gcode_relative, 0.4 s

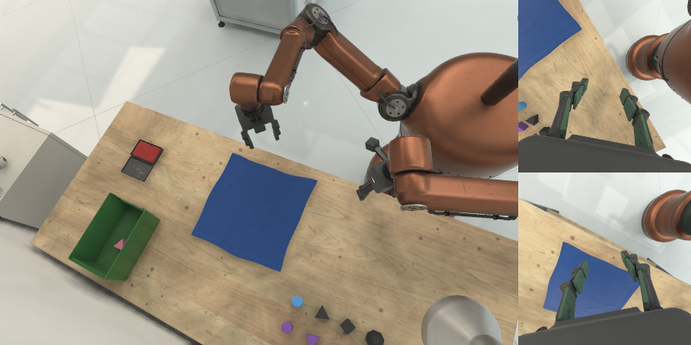R 452 -581 1028, -1 1 -100, -67 74 1, 74. L 503 -203 1071, -6 -10 -99, -67 74 -4, 74. Camera 861 -232 1972, -29 -30 -91, -43 89 -16

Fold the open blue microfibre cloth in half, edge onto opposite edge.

T1 G91 G1 X20.1 Y-40.8 Z-15.0 A-0.1 B0.1 C16.3 S53.6
T2 G91 G1 X-3.3 Y-71.5 Z-22.7 A-1.9 B2.2 C16.1 S53.4
